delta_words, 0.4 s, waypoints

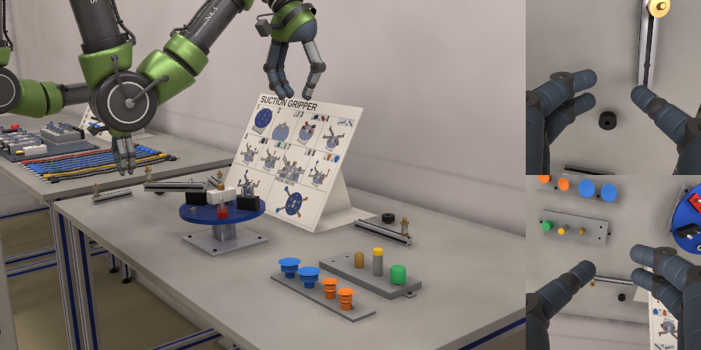R 51 143 1162, 0 100 0, -76 0 65, 30, tips 0 -24 146, 12 23 147, -12 23 147. L -397 395 1702, 0 100 -1, -52 1 85, 30, tips 0 24 146, 12 -23 147, -12 -23 147. Base. Camera 490, -1 25 97, 100 5 0

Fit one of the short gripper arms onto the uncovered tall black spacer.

R away 1 tipaway 0 open 1t500500500i500500500m500500500 L left 24 down 31 away 36 tipaway 1 ccw 6 open 1t500500500i500500500m500500500 B500500500
